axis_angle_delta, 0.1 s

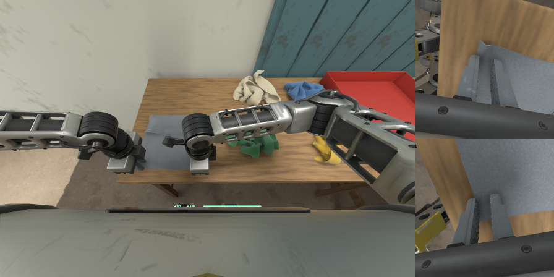R 264 22 813, 0 0 -100, 100 2 0, 16. L 266 228 814, 0 1 -100, 100 1 0, 16. Base. Head 0 60. Camera 106 0 1266, 50 0 -87, 0 -100 0

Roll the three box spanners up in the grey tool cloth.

right position: 0.4 0.0 -0.3; rotation: -0.86 -0.44 -0.25 0.1; gripper: 1.0
left position: 0.3 0.0 -0.3; gripper: 1.0
base: 0.0 0.0 0.0
